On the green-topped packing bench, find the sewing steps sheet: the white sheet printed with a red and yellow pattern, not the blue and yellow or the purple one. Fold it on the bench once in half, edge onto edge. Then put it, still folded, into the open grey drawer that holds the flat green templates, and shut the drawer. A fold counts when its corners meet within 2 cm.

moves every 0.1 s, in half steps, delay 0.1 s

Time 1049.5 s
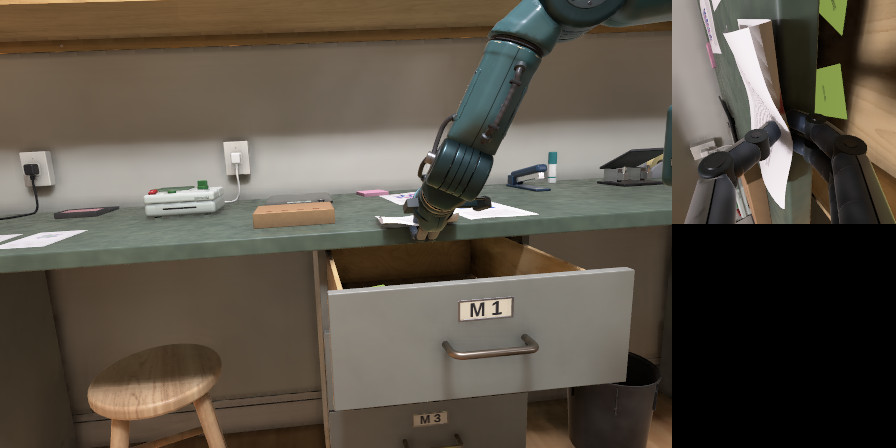C510 R531537433494547588503588453001t500491623i510507624m490506623e566463378

Ri500498499
Rm500499499
Rm500501500
Ri500499499
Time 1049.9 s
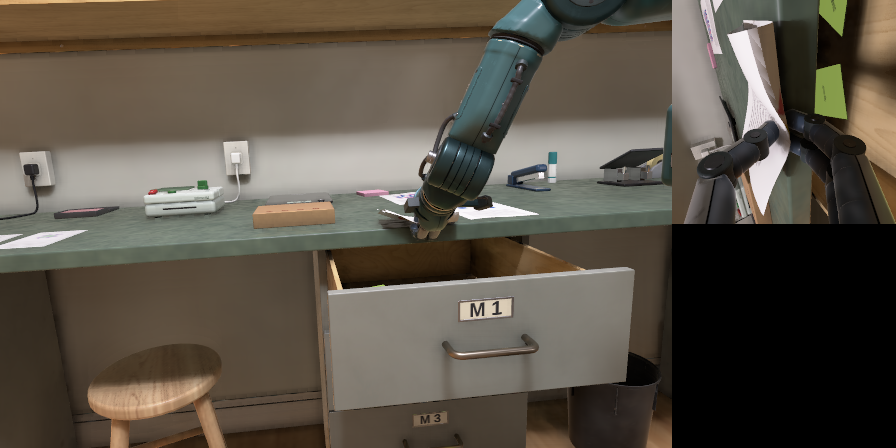C510 R531537433494547588503588453000t500490623i510506623m490504622e566463378

Rm500501500
hold
Rt500503499
hold
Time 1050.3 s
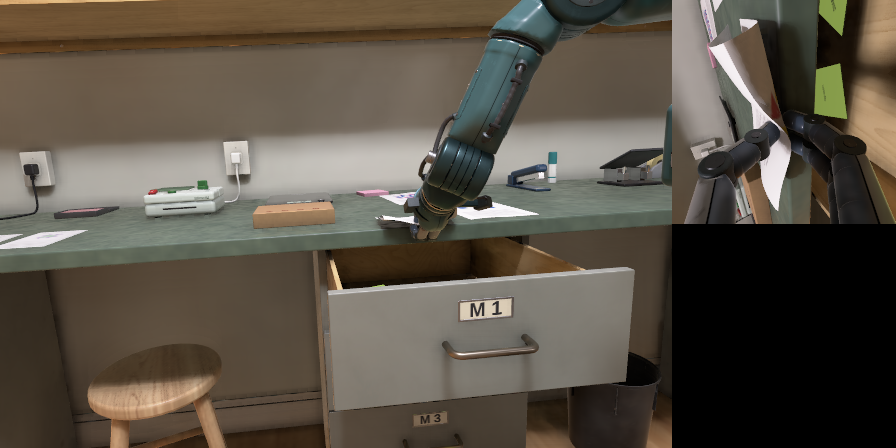C510 R531537433494547588503588453000t500491623i510505622m490505623e566463378

hold
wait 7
Rt500503499i500498499m500498499
hold
hold
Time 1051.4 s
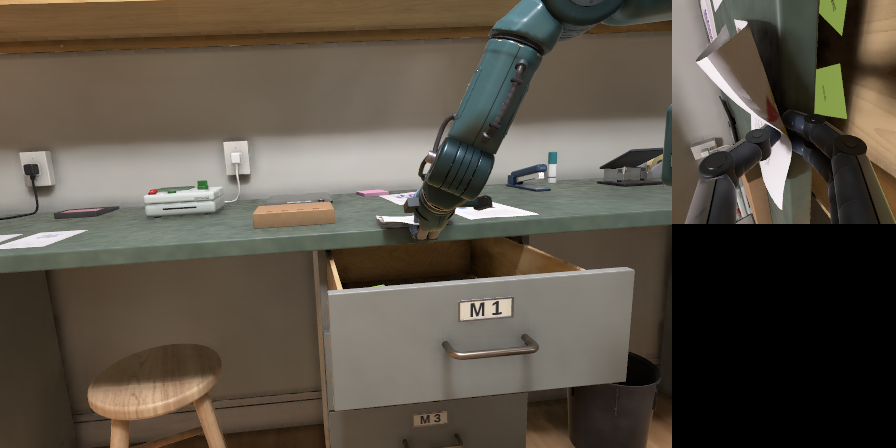C510 R531537433494547588503588453000t500492622i510505622m490506623e566463378

Rt500503498
hold
hold
hold
Rm500498499
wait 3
R501496499
R501488499
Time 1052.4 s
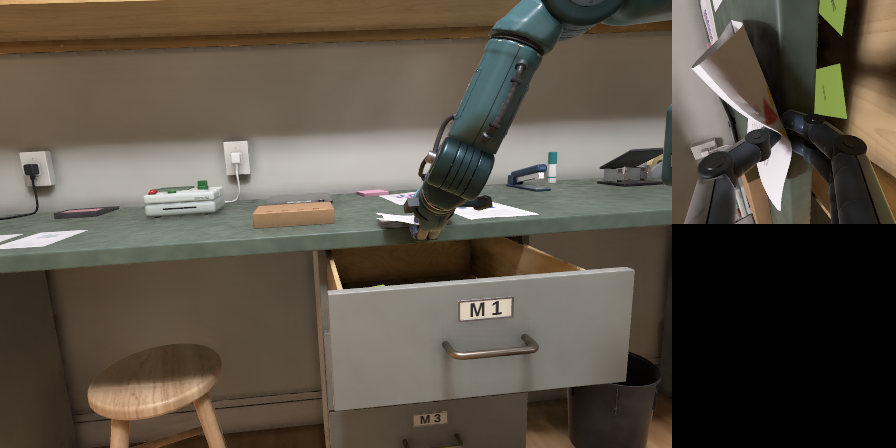C510 R531536433494547588503588453000t500492622i510505622m490506622e566463378

R503478500
R501472501497500500500
R503464506492500500500
R503458511486500500500
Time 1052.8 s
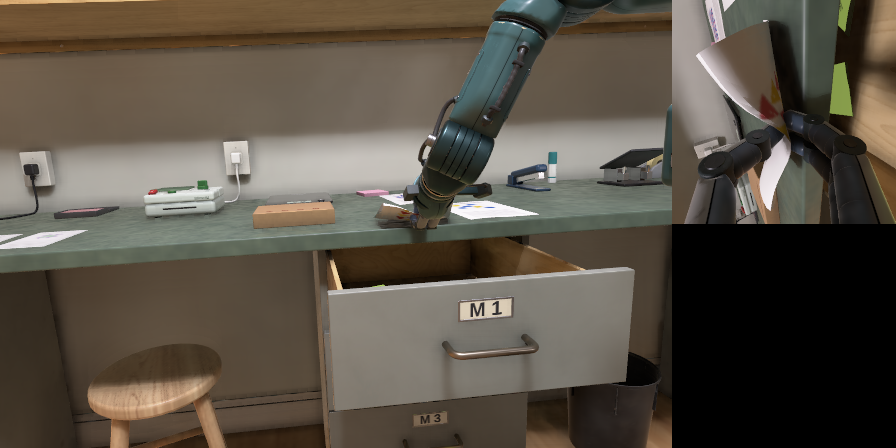C510 R531530434494550586503587450000t500493621i510505622m490505622e568456378

R501458513483500500500
R501460513480502500500
R501464516475504500500
R501468518469506500500
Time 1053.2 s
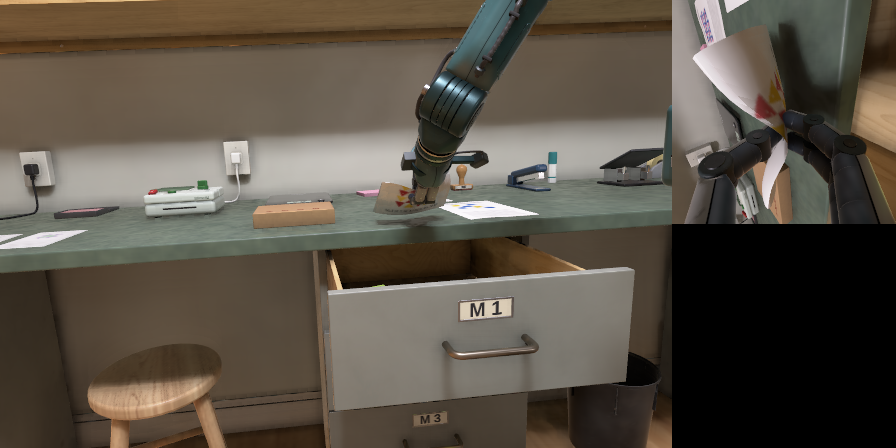C510 R531522436495561579503579439000t500493621i510505622m490505622e571448381

R500470520466506503500
R500470520467506504500
R500472517467506504500
R500476517467506504500
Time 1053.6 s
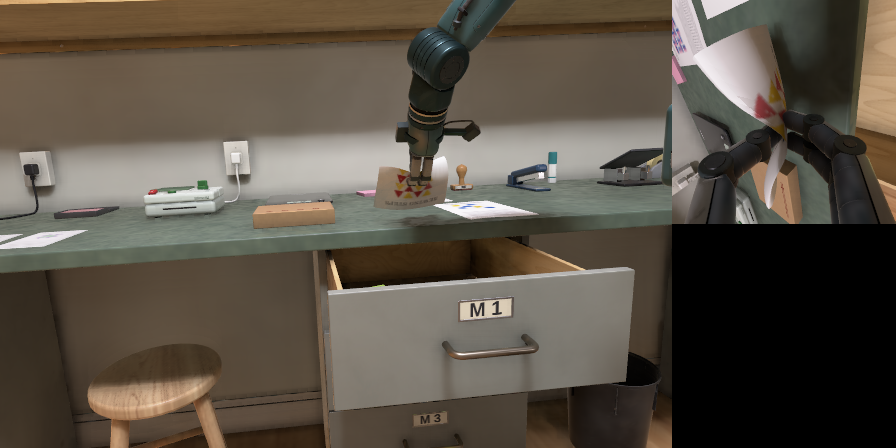C510 R530516441497579561498561421000t500493621i510505622m490505622e575438387

R500478517472512506500
R500478517475518508500
R500480517475522508500
R500482517475522508500
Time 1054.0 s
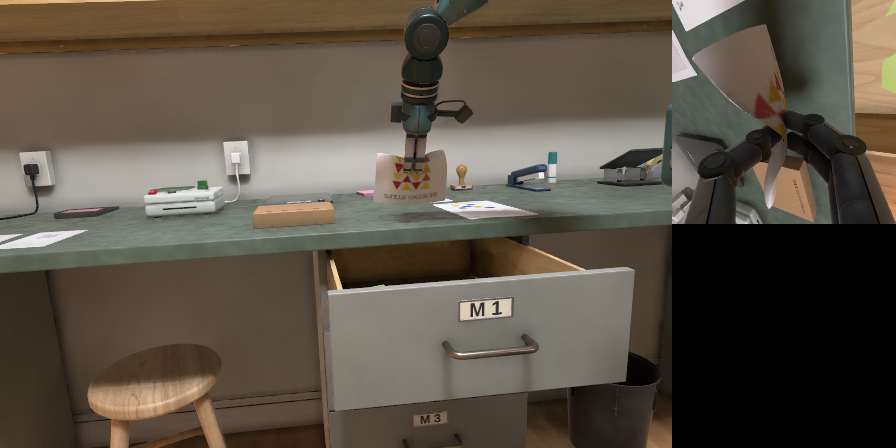C510 R530511444498590543486542411000t500493621i510505622m490505622e575434392

R501488513482516507500
R503492508487512504500
R503496503493506504500
hold
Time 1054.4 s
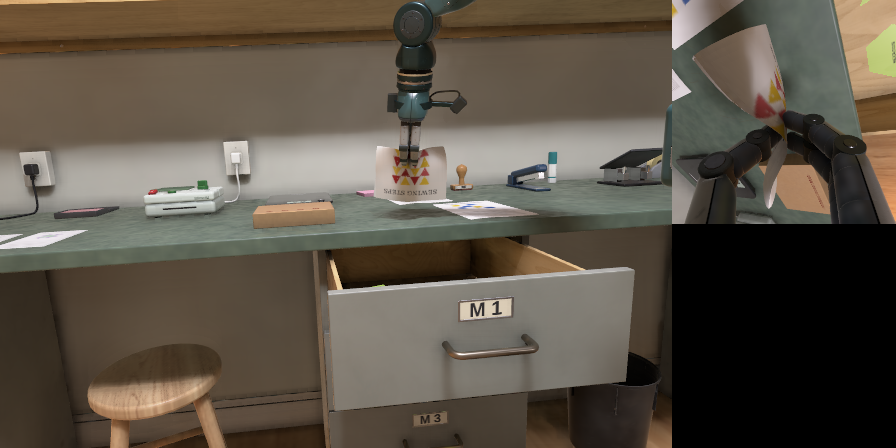C510 R530508447498595531474529408000t500493621i510505622m490505622e575436396

R503500497500500500500
hold
hold
hold
R504500499500508503500
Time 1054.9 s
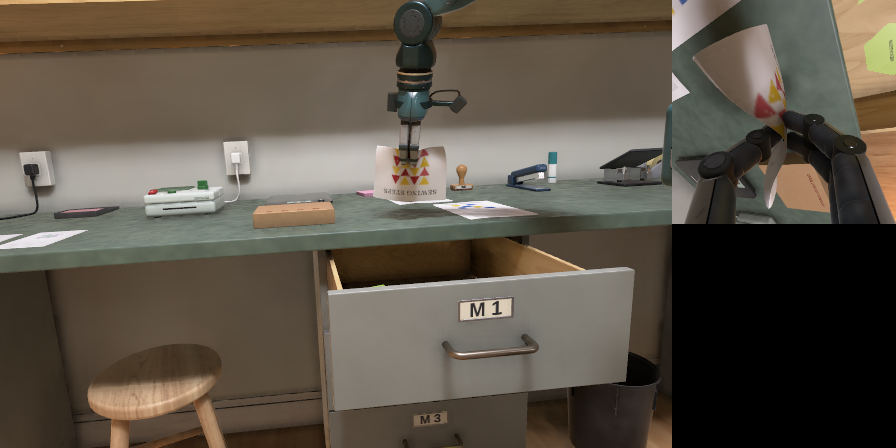C510 R530508447497595530474529408000t500493621i510505622m490505622e575436397

R503500500500516506500
R501500499499526507500
R501500499497536511500
R501498499497548514500
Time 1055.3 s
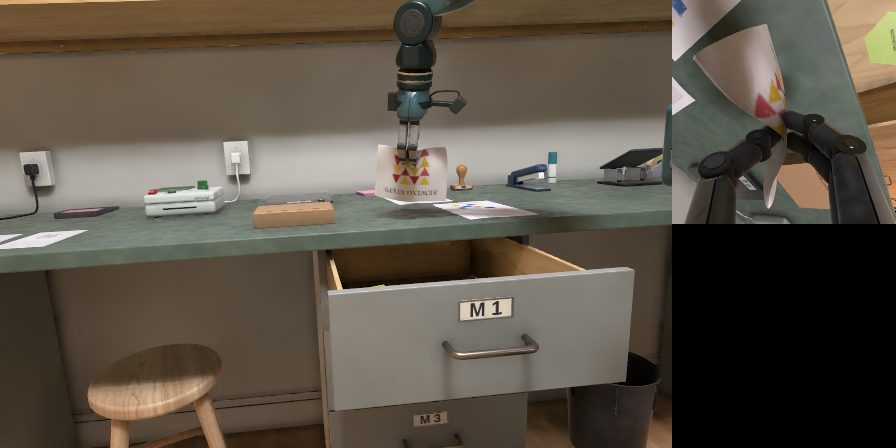C510 R530508447498595530462527412000t500493621i510505622m490505622e575436397

R503498500496556516500
R501498499494560517500
R501498499496560518500
R501500499497558517500
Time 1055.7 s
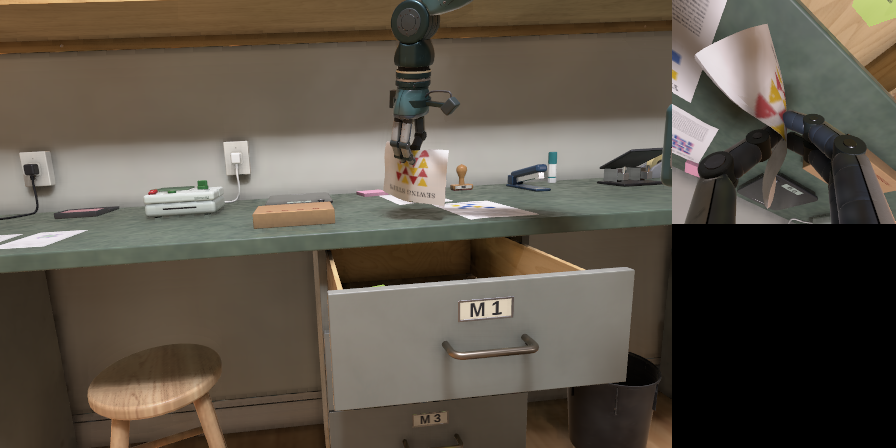C510 R529507448498596528427518434000t500493621i510505622m490505622e574436397

R504500499497560517500e501506504
R504500499497560517500
R503500500499558518500
R501500499500560520500
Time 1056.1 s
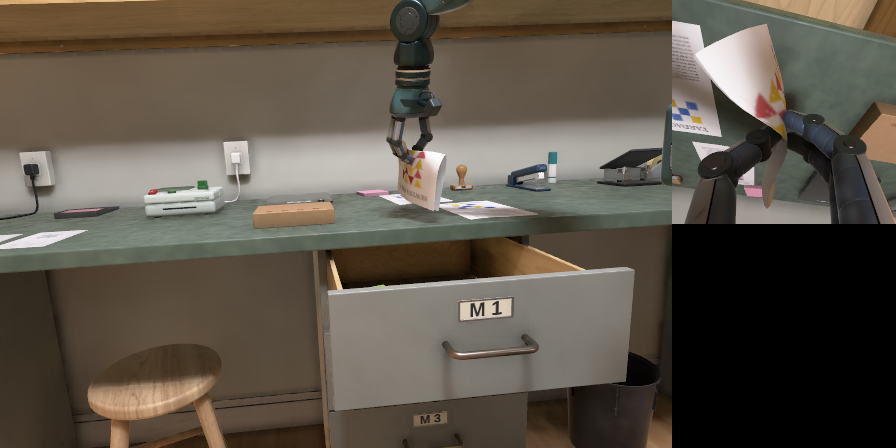C510 R530507448498596526404506473000t500493621i510505622m490505622e574437398

R501498496501560518500
R503500497501558518500
R503502497501560518500
R503500497501560518500
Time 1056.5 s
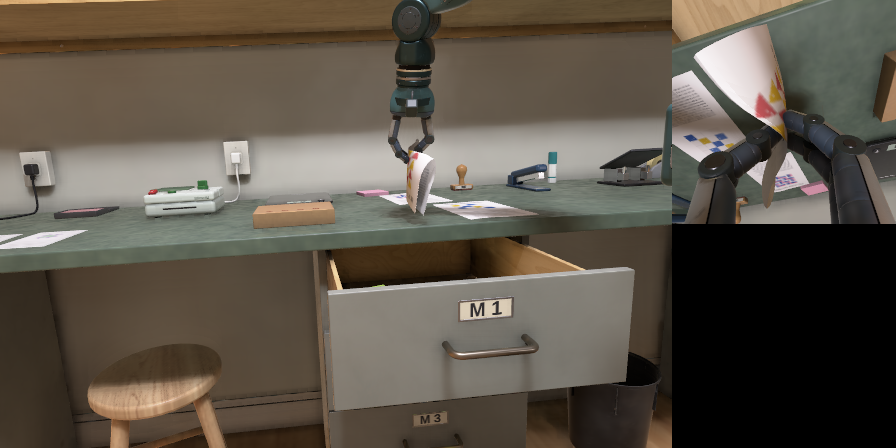C510 R529507448497596528402491519000t500493621i510505622m490505622e574435397

R503500497501560518500
R504502496503560520500
R503502494506558520500
R503502494508556523500
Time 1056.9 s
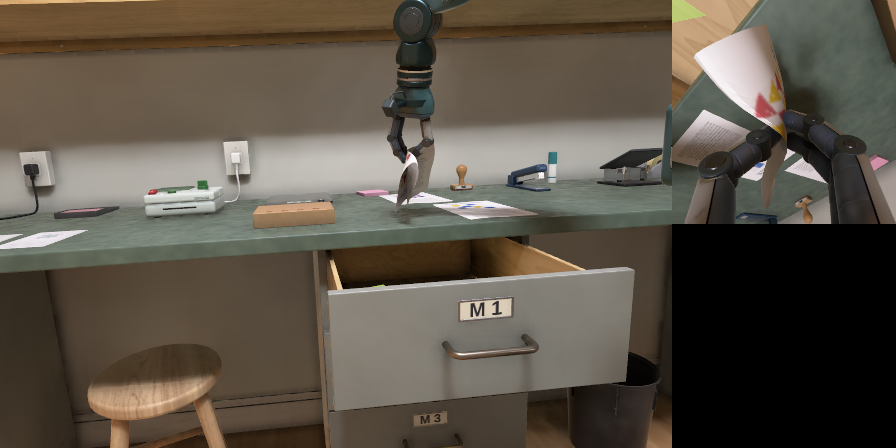C510 R530507447497595531423478560000t500493621i510505622m490505622e574434396

R504504493513556524500
R504506493515554527500
R503506492515554527500
R504508490520550526500
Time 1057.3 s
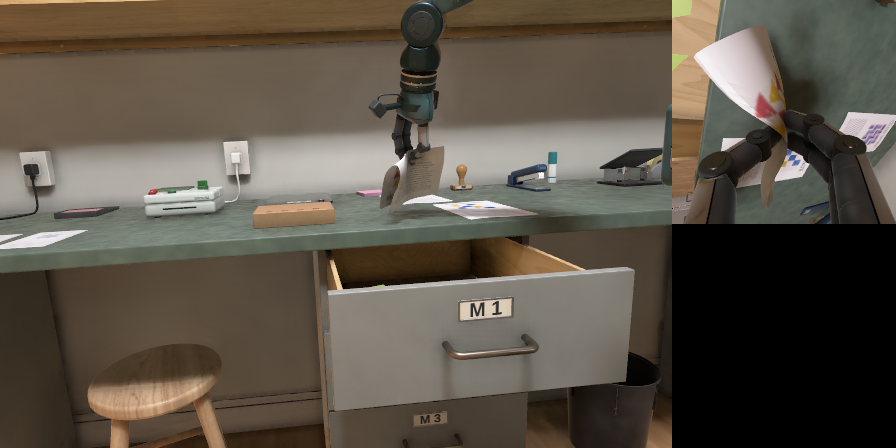C510 R530508447495591541459461582000t500493621i510505622m490505622e575431393

R503512489527542521500
R504518484541526516500e497516475
R506526480555510510500e497536469
R506534477558502507500
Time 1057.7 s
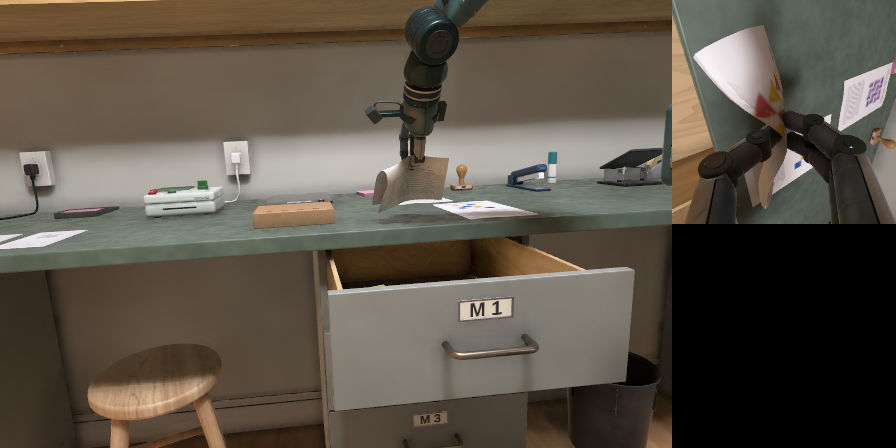C510 R530510445496579561492439579000t500493621i510505622m490505622e574432389

R502538476554498509500
R499536479541498507500
R500530483527498504500
R501518490
